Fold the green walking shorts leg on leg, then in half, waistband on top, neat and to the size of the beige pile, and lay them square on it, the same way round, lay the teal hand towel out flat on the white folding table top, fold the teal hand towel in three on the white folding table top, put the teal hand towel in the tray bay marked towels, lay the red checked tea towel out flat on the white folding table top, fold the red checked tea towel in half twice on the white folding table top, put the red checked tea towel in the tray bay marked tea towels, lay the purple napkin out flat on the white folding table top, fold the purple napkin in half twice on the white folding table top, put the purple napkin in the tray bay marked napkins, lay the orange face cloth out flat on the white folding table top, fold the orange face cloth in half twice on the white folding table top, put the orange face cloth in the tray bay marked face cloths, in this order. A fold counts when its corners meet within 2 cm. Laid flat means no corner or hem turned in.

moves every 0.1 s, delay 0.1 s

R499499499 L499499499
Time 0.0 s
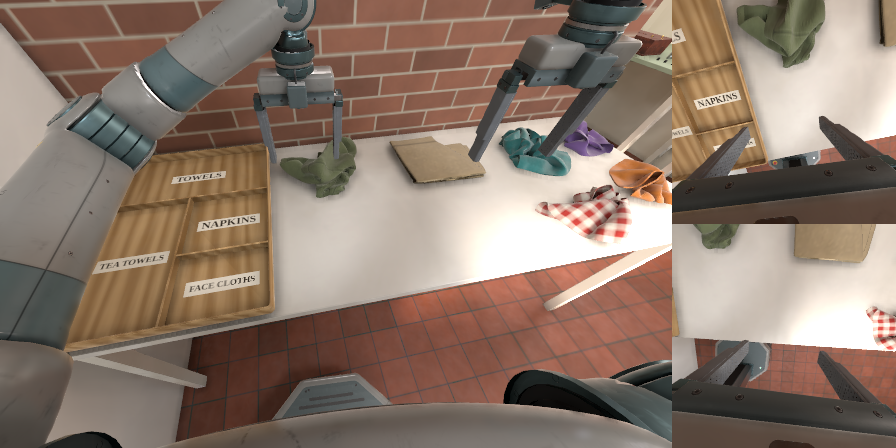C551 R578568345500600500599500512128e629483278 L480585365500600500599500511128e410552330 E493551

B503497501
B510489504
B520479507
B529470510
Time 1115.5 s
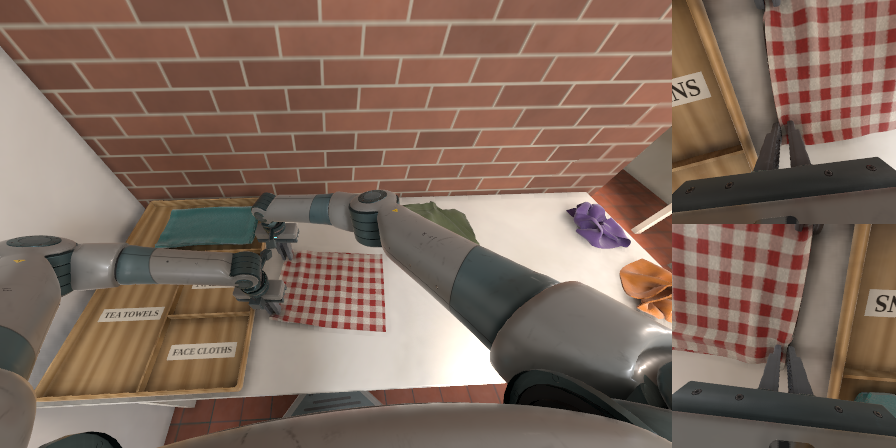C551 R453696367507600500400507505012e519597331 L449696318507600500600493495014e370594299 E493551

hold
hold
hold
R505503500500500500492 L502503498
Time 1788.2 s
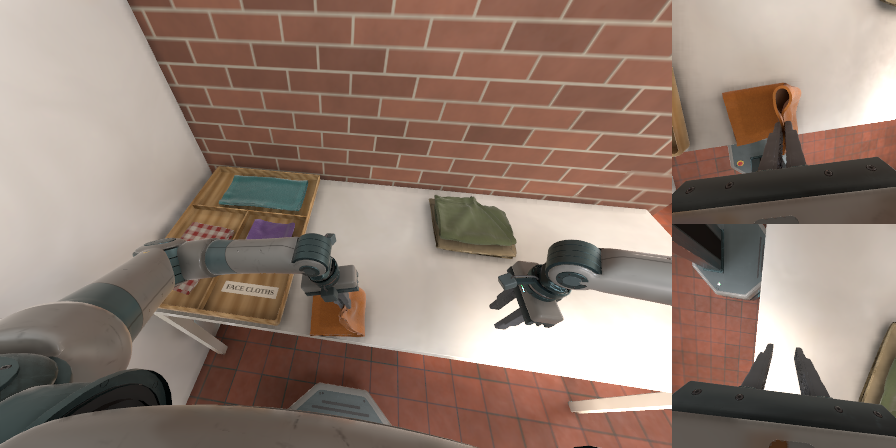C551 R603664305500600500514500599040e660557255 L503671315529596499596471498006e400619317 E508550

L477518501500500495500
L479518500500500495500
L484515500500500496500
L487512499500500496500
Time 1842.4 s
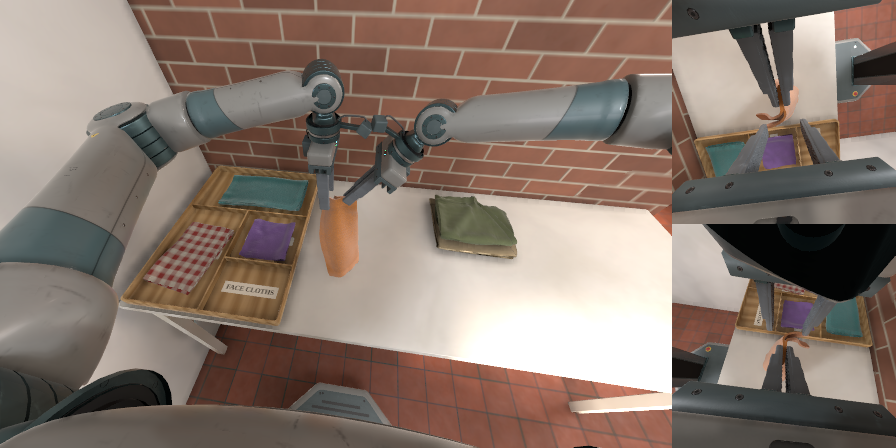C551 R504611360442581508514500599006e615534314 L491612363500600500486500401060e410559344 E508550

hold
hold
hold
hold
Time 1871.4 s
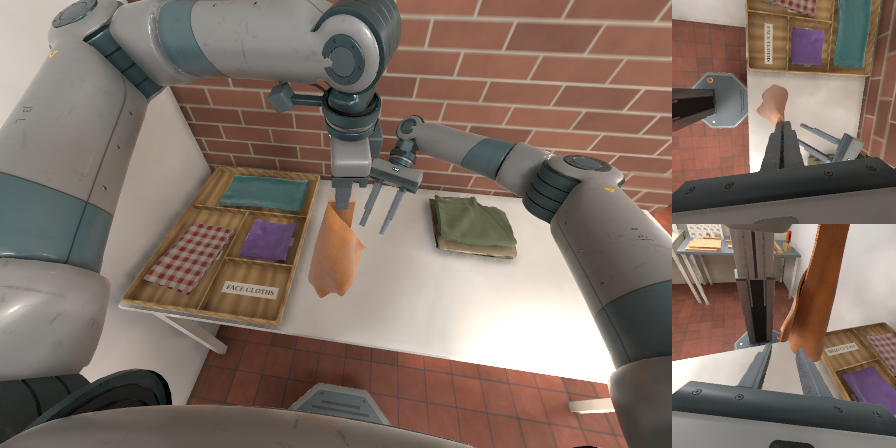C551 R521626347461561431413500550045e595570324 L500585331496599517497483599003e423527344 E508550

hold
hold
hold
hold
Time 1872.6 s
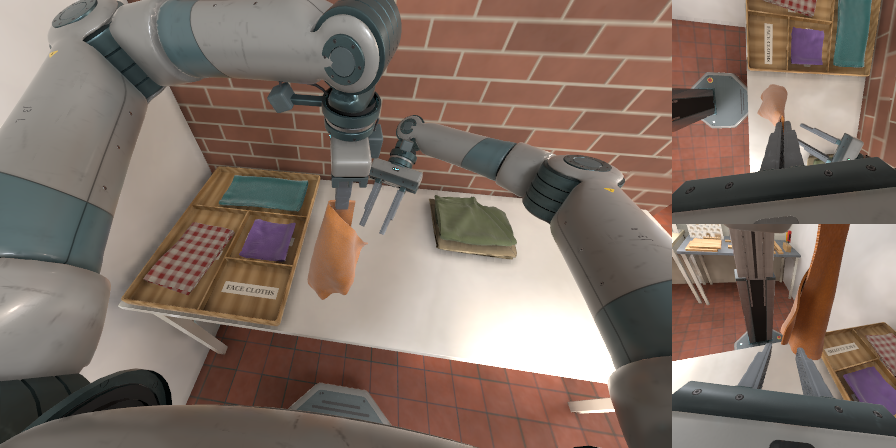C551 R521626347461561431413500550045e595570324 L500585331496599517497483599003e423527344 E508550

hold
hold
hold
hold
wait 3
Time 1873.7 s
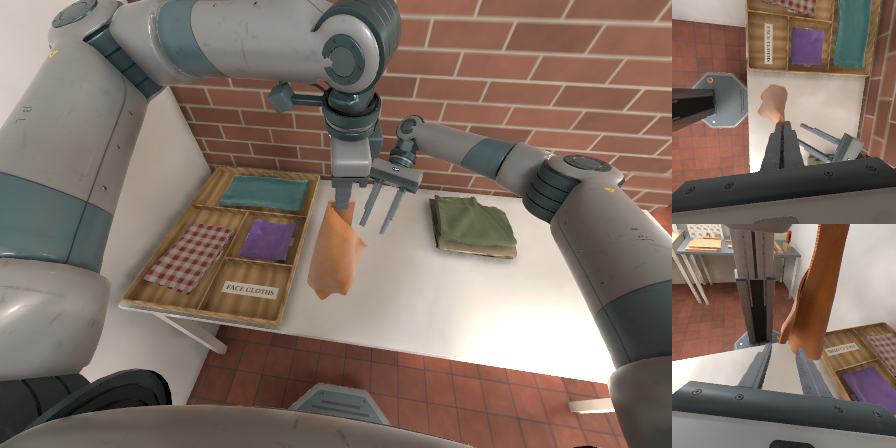C551 R521626347461561431413500550045e595570324 L500585331496599517497483599003e423527344 E508550

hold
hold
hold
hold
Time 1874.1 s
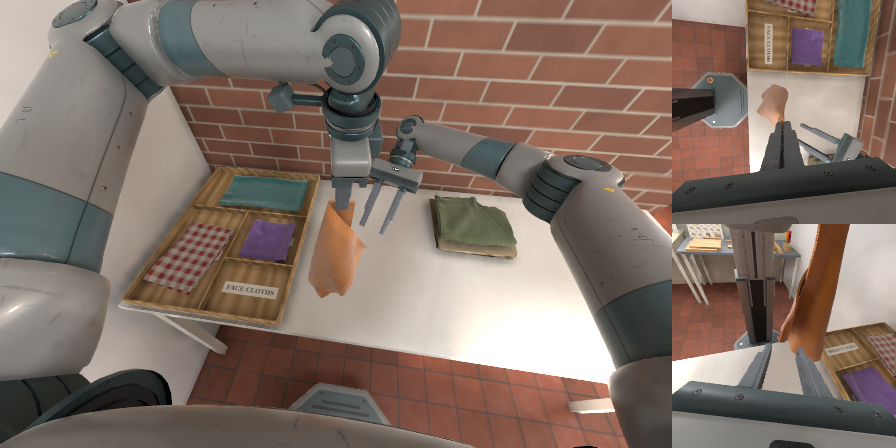C551 R521626347461561431413500550045e595570324 L500585331496599517497483599003e423527344 E508550

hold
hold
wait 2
R498501496501500500503
R496504492
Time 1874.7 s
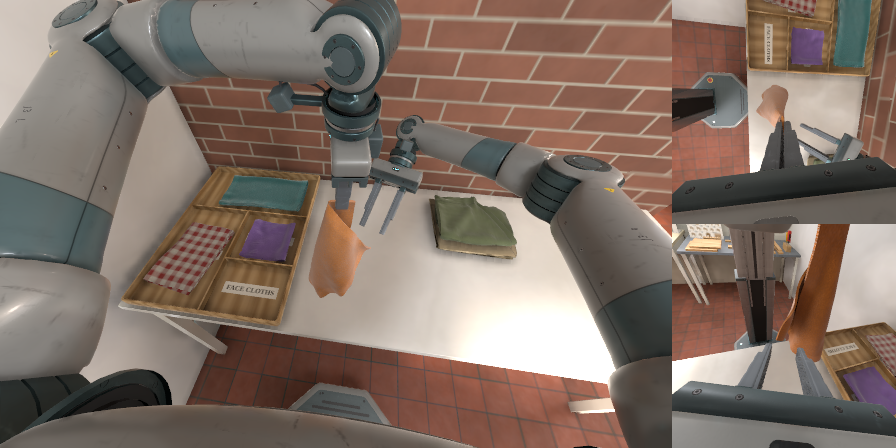C551 R520626347461561432413500550048e595570324 L500585331496599517497483599003e423527344 E508550

R493508488500500500495
R491510486500500500494
R490512484
R490512484e501507499
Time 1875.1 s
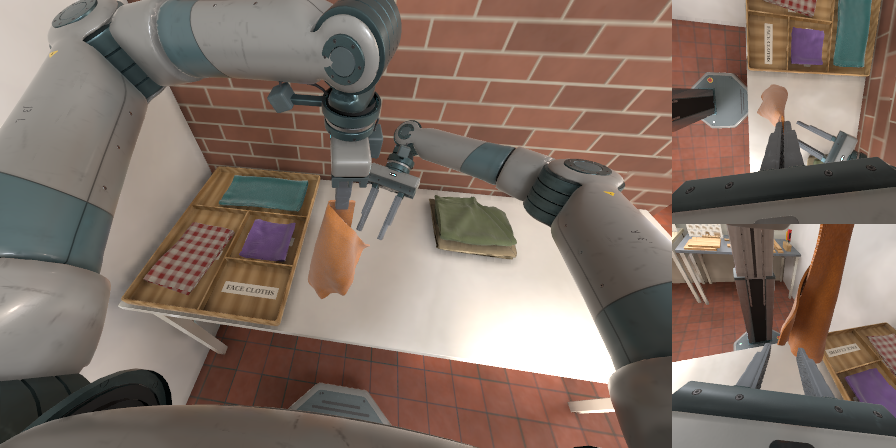C551 R518628344461562432413500550048e596572323 L500585331496599517497483599003e423527344 E508550

R490512483e501507499
R491511484e501507499
R492509486e500507498
R494508489e499507498
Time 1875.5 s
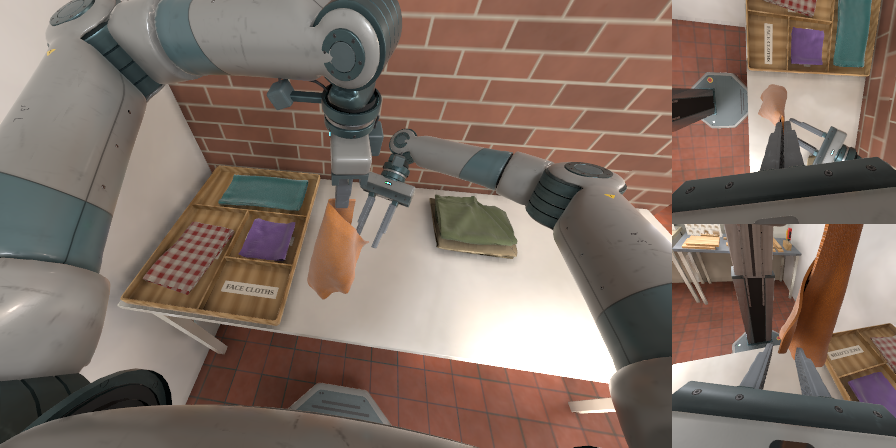C551 R516631340461562432413500550042e597573322 L500584331496599517497483599003e423527344 E508550

R496505492e498505499
Re498503500
R499501497500500500503
hold
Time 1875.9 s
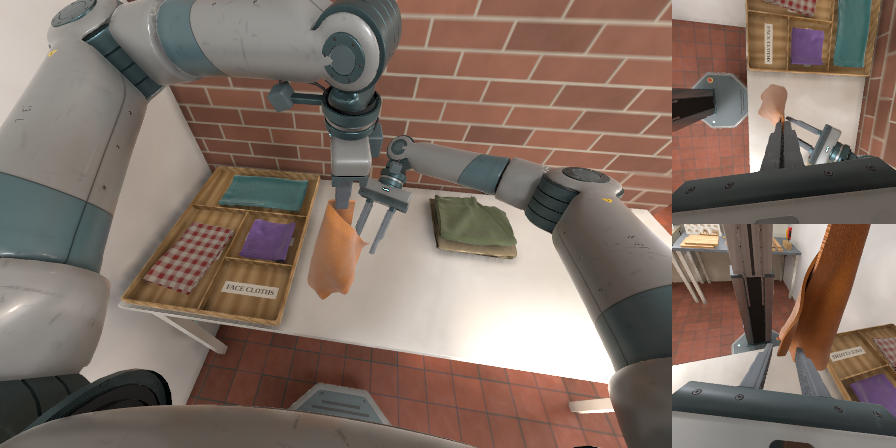C551 R514634338461562432413500550043e597575322 L500585331496599517497483599003e423527344 E508550

R500499499500500500496
hold
hold
hold
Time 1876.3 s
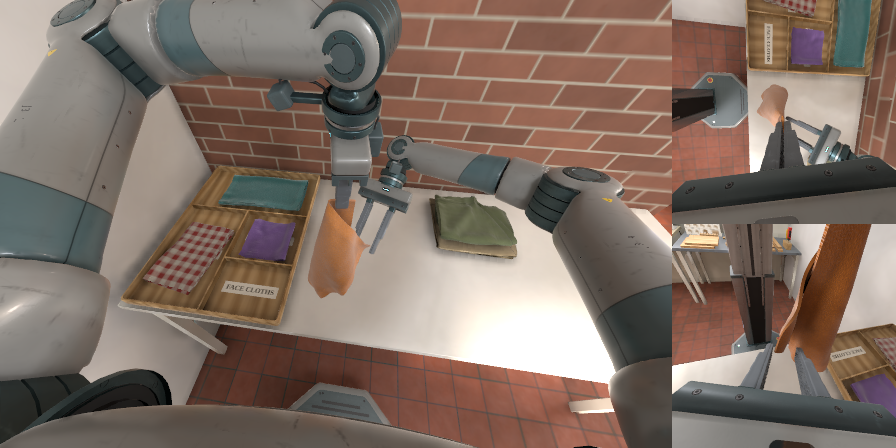C551 R514634338461562432413500550041e597575322 L500584331496599517497483599003e423527344 E508550

hold
hold
R500499499500500500485
hold
hold
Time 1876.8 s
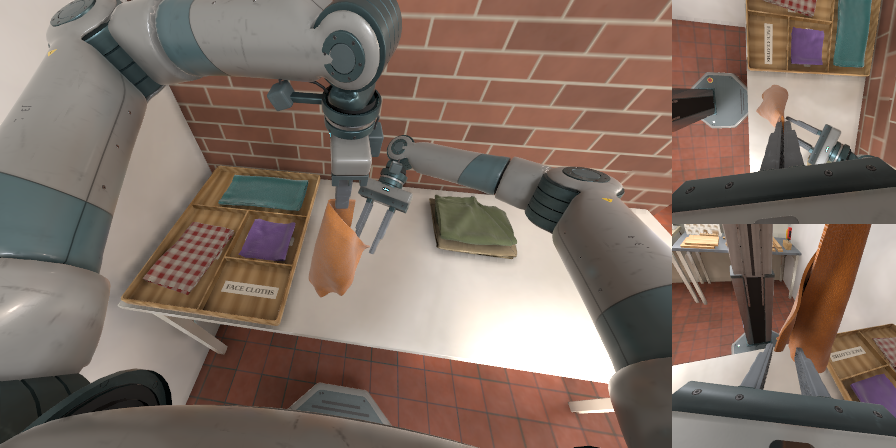C551 R514634338461562432413500550026e597575322 L500584331496599517497483599003e423527344 E508550

hold
R500499498500500500486
hold
hold
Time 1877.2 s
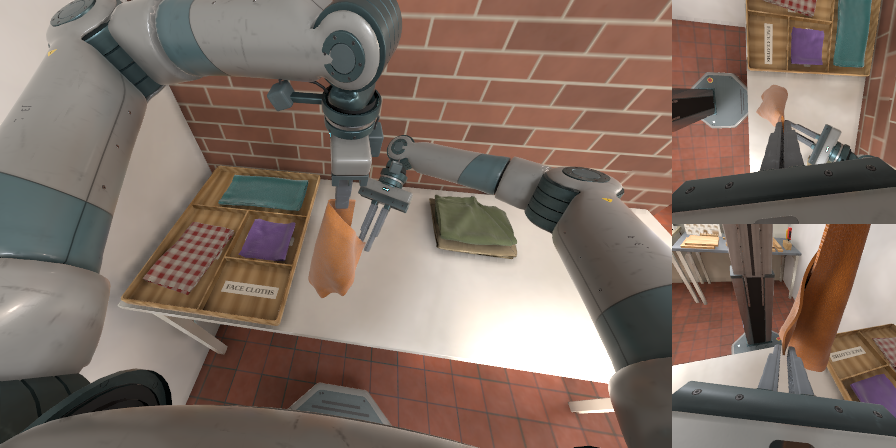C551 R514634338461561432413500550012e597575322 L500584331496599517497483599003e423527344 E508550

hold
R500499499500500500494
R500499499500500500494
hold
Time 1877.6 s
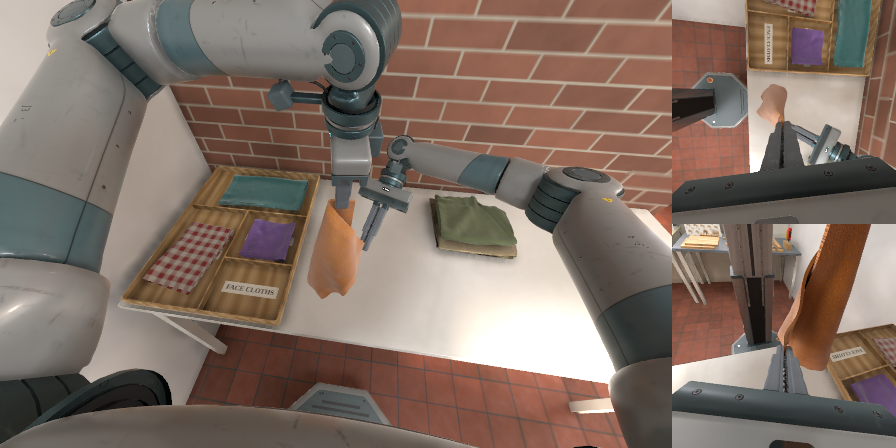C551 R514634338461561432413500550003e597575322 L500584331496599517497483599003e423527344 E508550

hold
hold
hold
hold
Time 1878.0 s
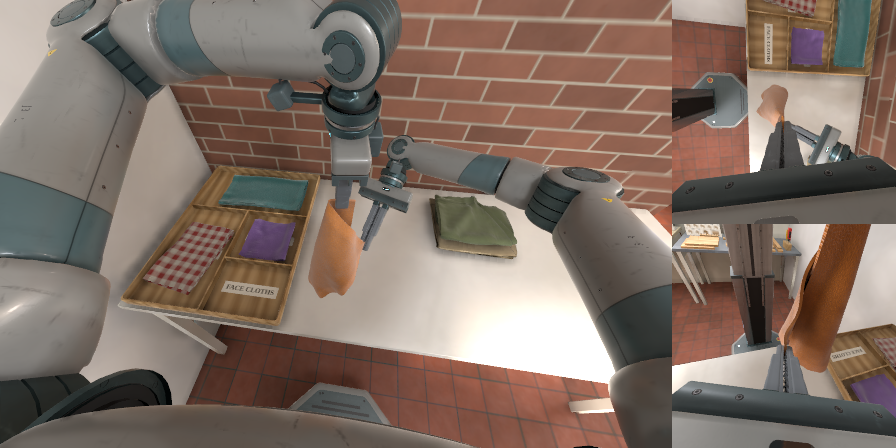C551 R514634338461561431413500550003e597575322 L500584331496599517497483599003e423527344 E508550

hold
hold
hold
hold
hold
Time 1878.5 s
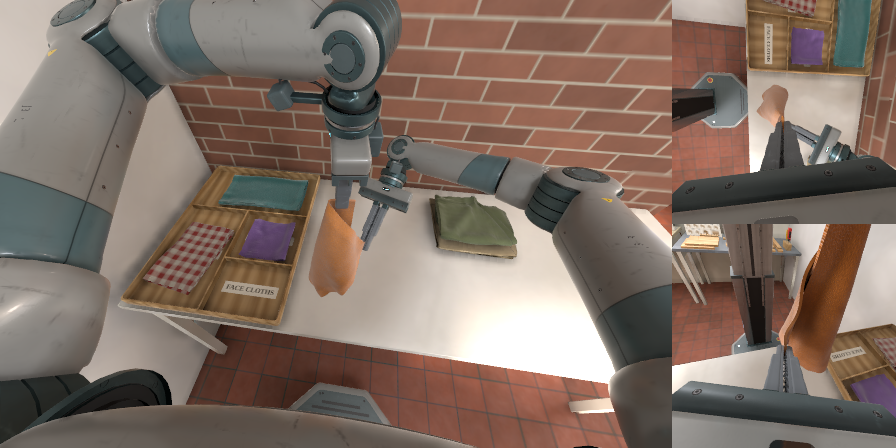C551 R514634338461561431413500550003e597575322 L500584331496599517497483599003e423527344 E508550

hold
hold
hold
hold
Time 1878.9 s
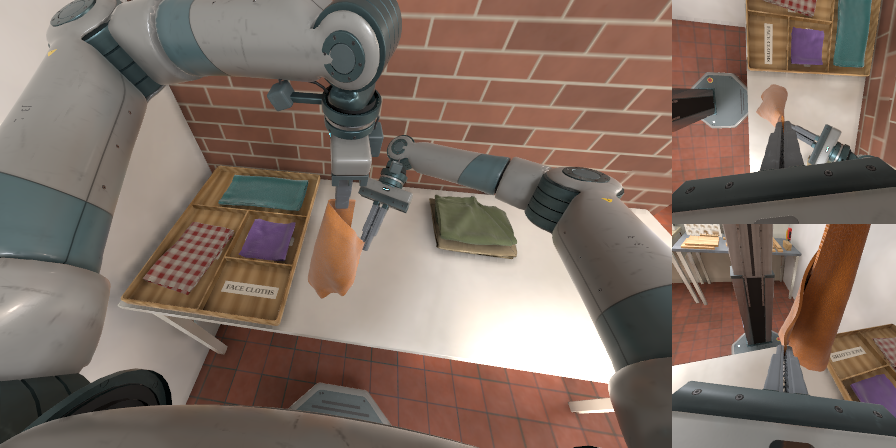C551 R514634338461561431413500550003e597575322 L500584331496599517497483599003e423527344 E508550

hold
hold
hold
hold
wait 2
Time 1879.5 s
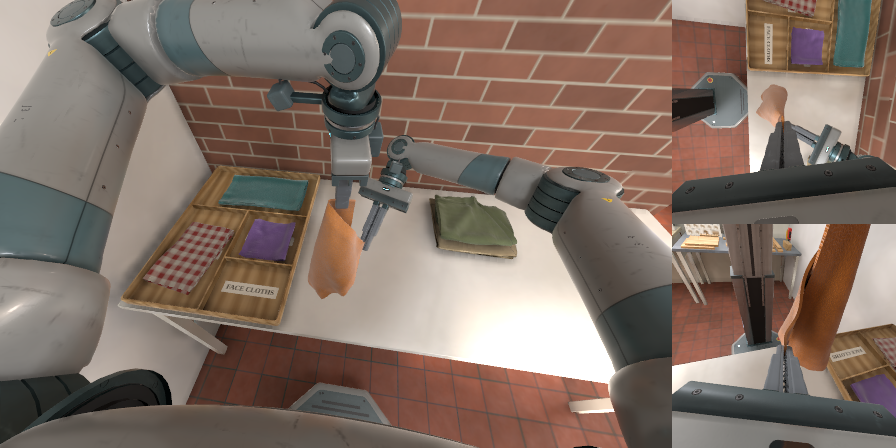C551 R514634338461561431413500550003e597575322 L500584331496599517497483599003e423527344 E508550

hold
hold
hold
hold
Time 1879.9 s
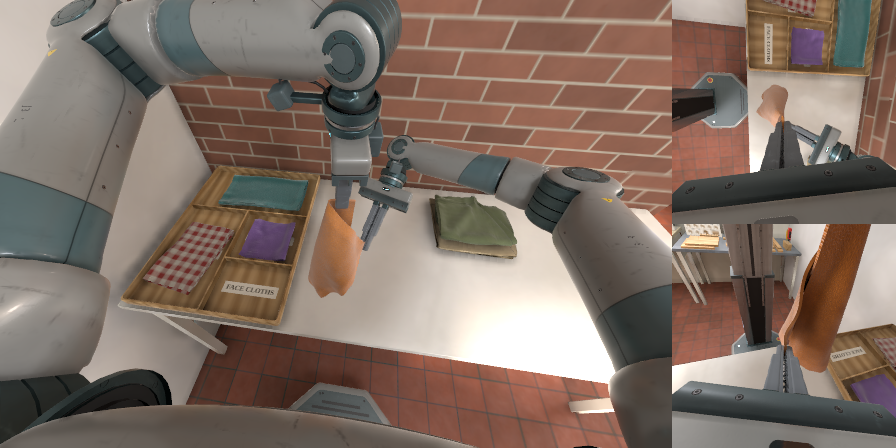C551 R514634338461561431413500550003e597575322 L500584331496599517497483599003e423527344 E508550

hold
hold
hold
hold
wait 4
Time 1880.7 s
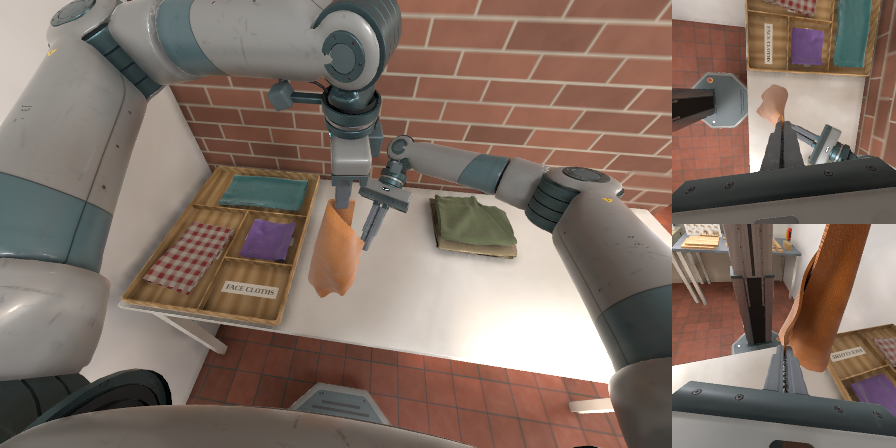C551 R514634338461561431413500550003e597575322 L500584331496599517497483599003e423527344 E508550

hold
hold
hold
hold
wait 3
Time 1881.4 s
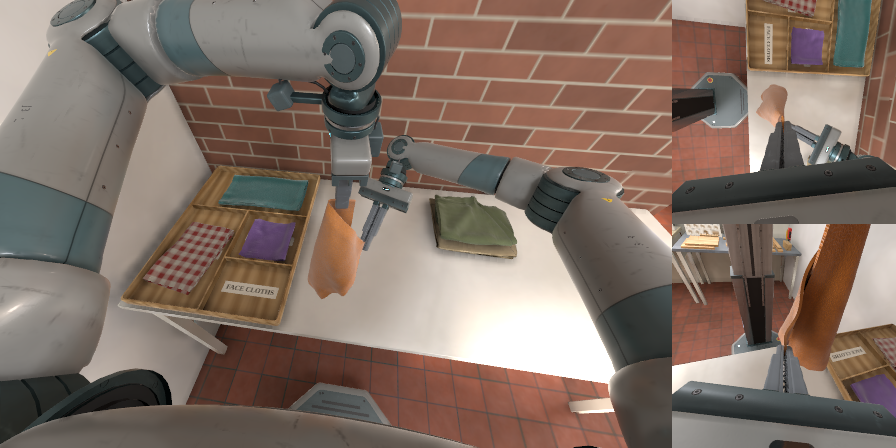C551 R514634338461561431413500550003e597575322 L500584331496599517497483599003e423527344 E508550

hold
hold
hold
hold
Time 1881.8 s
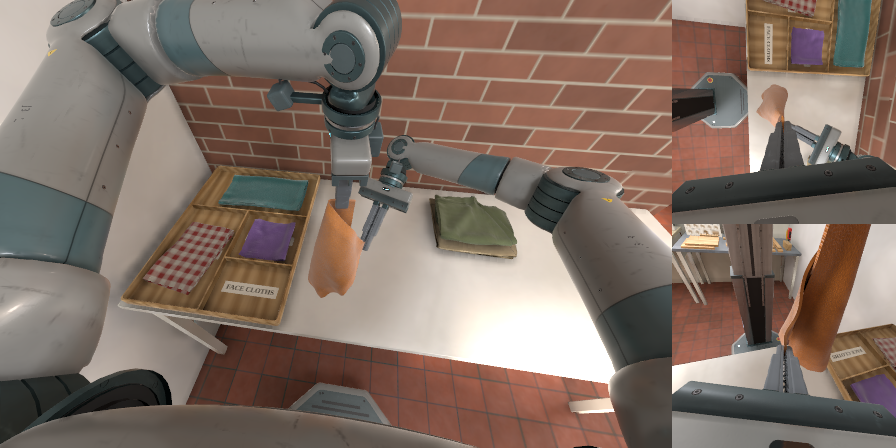C551 R514634338461561431413500550003e597575322 L500584331496599517497483599003e423527344 E508550

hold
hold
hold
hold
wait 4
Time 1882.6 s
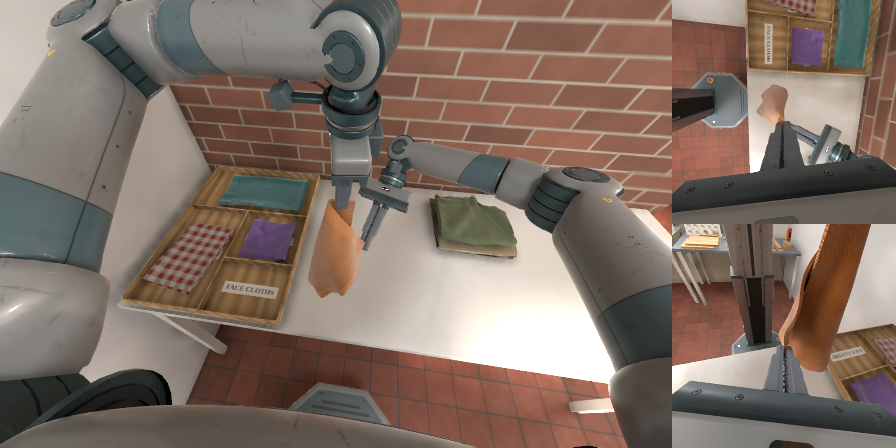C551 R514634338461561431413500550003e597575322 L500584331496599517497483599003e423527344 E508550

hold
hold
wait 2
R501498499501502499500 L499499500500496499500
R503496500502504499500 L498499501500491498500
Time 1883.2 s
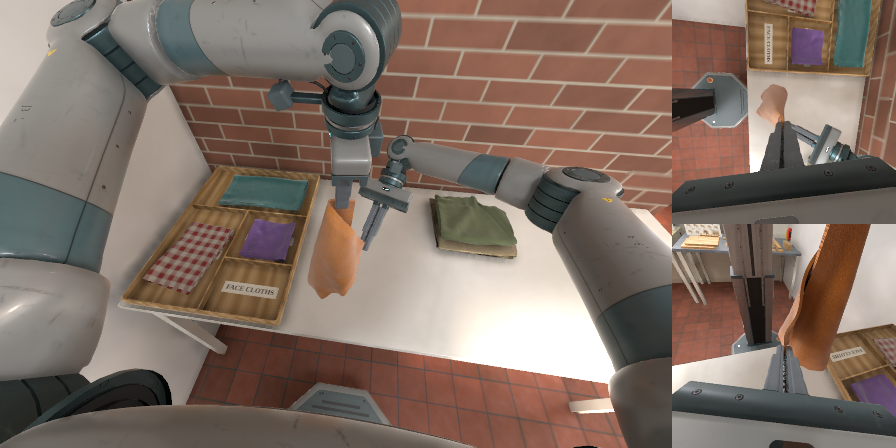C551 R514634338461561431413500550003e597575322 L500584331496599517496483599003e423527344 E508550

R506492502502506498500 L497499503499485496500
R508490504503507498500 L496499505499481495500
R509488505503508498500 L496499506499478495500
R509488505503509498500 L495499507499477495500
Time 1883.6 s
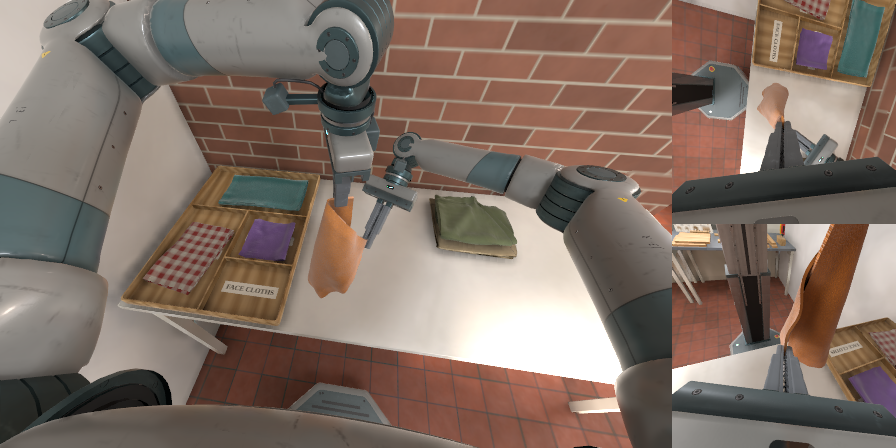C551 R516632339458564435416500555003e601573321 L499584332498599515480485597003e420527344 E508550

R509488504503509498500 L495499507499476495500
R510489504503509498500 L494499507498476494500e484501497
R509489505503509498500 L494499507498476494500
R509489506503509498500 L494499507498476494500
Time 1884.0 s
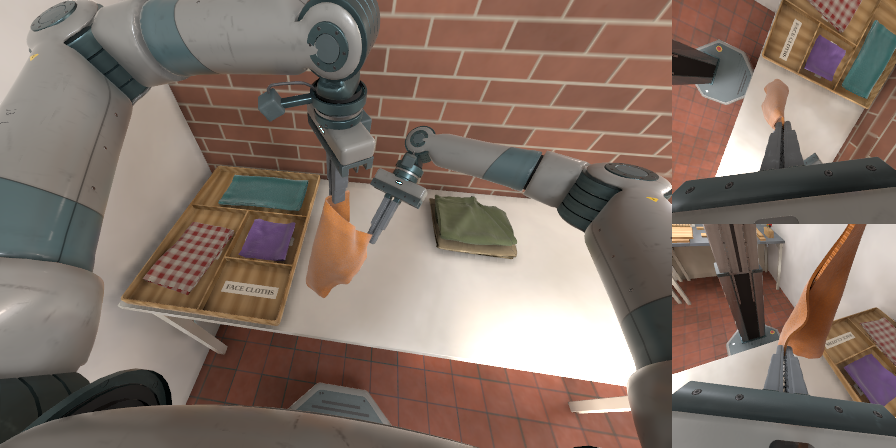C551 R519628340453567442422500563003e607570318 L498584335500599513456488589003e417528343 E508550

R508489506503508497500 L494499507499475494500
R508490506503509497500 L495500507499475494500
R507490505503509497500e513488494 L495500507499475494500
R507489505503509498500e513487494 L495500508498476495500
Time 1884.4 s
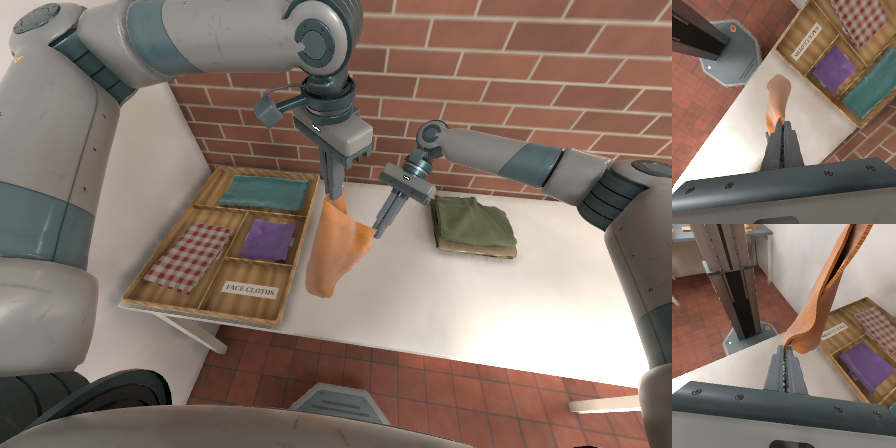C551 R522625343450570450429500571003e614566315 L496585338503599512431494572003e411529342 E508550

R507489505503509497500 L495499508497476495500
R507489506503509496500 L495499507497476496500
R507489507503510495500 L495499507496476496500
R506490507503510494500 L495500507496476497500
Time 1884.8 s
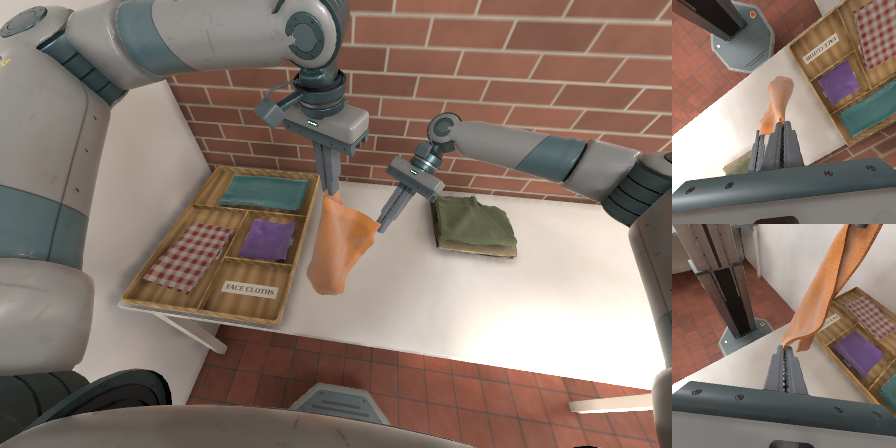C551 R524622345448573456436500577003e617562313 L495584340505599510416499555003e408529341 E508550

R506490507503510494500 L495500508496476497500e491501498
R506490507503510494500 L494500508496476497500
R507490506504510494500 L494501509496476497500
R507490506504510494500 L494501509495475496500
